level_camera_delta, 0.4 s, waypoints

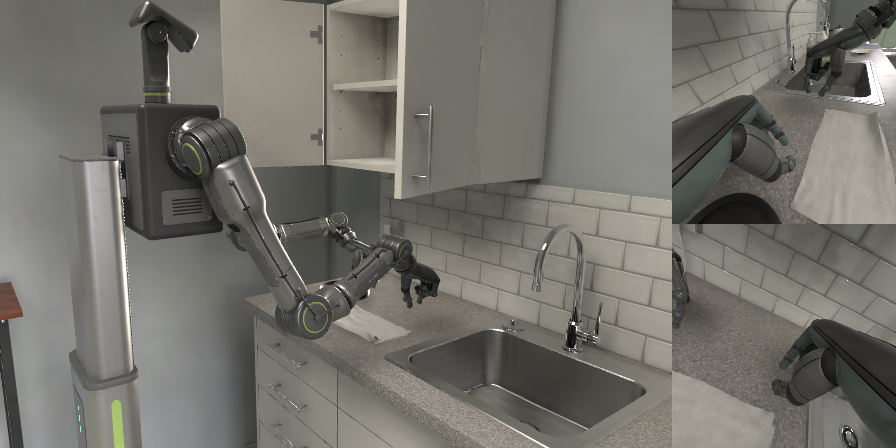R 238 535 1516, -1 97 25, 82 -14 56, 9, tips 18 37 148, 18 75 149, 8 52 88, -12 48 78, -25 46 71. L 109 538 1691, 0 87 -49, -97 12 21, 9, tips 18 -36 148, 18 -75 149, 8 -52 88, -12 -48 79, -25 -47 71. Camera 1530, 0 20 98, 100 0 0

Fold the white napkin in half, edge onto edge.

R489510495496449496502t500498500i500501500m500500499r500500499l500500500 L487509501512523496503t500502500i500498500m500500500l500500500
